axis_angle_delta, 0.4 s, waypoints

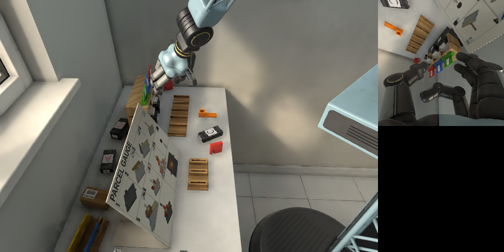R 666 352 340, 51 0 -86, 15 99 9, 62, tips 0 -43 176, 30 43 178, 0 43 178, -30 -25 119. Base. Camera 9 814 840, 57 -48 -67, -65 -76 0

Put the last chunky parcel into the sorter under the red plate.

position: 0.4 -0.1 -0.2; rotation: -0.15 0.99 -0.07 0.2; gripper: 6.2; thumb: 0.0 0.0 0.0; index: 0.0 0.0 0.0; middle: 0.0 0.0 0.0; ring: 0.0 0.0 0.0
base: 8.1 0.0 0.0
